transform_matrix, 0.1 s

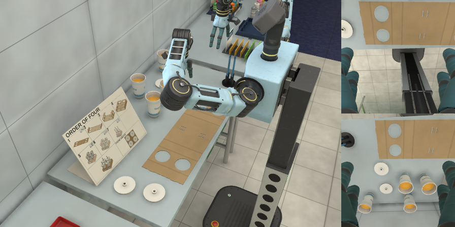R 356 -207 481, -1 0 -100, 0 100 0, 112, tips 19 -66 131, 19 66 131, -19 66 131, -19 -66 131. L 391 148 435, -1 -1 -100, 0 -100 1, 112, tips 19 66 131, 19 -66 131, -19 -66 131, -19 66 131. Base. Camera -152 1248 1325, 36 -66 -66, -88 -48 0
right matrix: -1.000 0.000 -0.005 0.356 0.000 1.000 -0.005 -0.207 0.005 -0.005 -1.000 0.481; gripper: 0.112; thumb: 0.019 -0.066 0.131; index: 0.019 0.066 0.131; middle: -0.019 0.066 0.131; ring: -0.019 -0.066 0.131
left matrix: 1.000 0.000 -0.006 0.391 0.000 -1.000 -0.006 0.148 -0.006 0.006 -1.000 0.435; gripper: 0.112; thumb: 0.019 0.066 0.131; index: 0.019 -0.066 0.131; middle: -0.019 -0.066 0.131; ring: -0.019 0.066 0.131
base: 0.000 0.000 0.000

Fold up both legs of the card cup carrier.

right matrix: -1.000 0.000 0.000 0.348 0.000 1.000 0.001 -0.216 0.000 0.001 -1.000 0.482
left matrix: 1.000 0.000 0.000 0.383 0.000 -1.000 0.000 0.140 0.000 0.000 -1.000 0.439
base: -0.001 -0.001 -0.001
